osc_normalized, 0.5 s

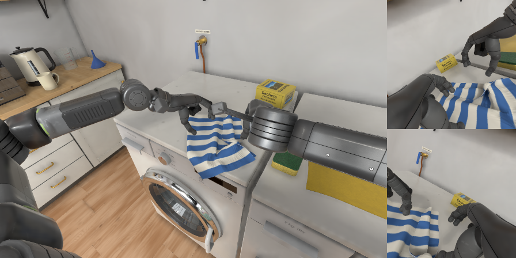R 569 207 73, 28 35 -90, 92 16 35, 59, tips 15 10 124, 24 84 126, 7 84 125, -10 40 66, -21 39 60. L 519 332 68, 22 -32 -92, -91 28 -31, 60, tips 15 -9 124, 24 -84 125, 6 -85 125, -10 -40 66, -21 -39 60. Head 36 32. Camera 149 56 425, 59 50 -63, 58 -81 -10

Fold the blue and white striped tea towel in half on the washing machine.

[-0.080, 0.007, -0.252, -0.003, 0.001, 0.007, -0.22, 0.000, 0.000, 0.000, 0.000, 0.000, 0.000, 0.000, 0.000, 0.000, 0.000, 0.000, 0.000, 0.000, 0.000, 0.000, 0.101, 0.050, -0.231, 0.029, 0.003, 0.065, -0.26, 0.000, 0.000, 0.000, 0.000, 0.000, 0.000, 0.000, 0.000, 0.000, 0.000, 0.000, 0.000, 0.000, 0.000, 0.000, 0.000, 0.000]
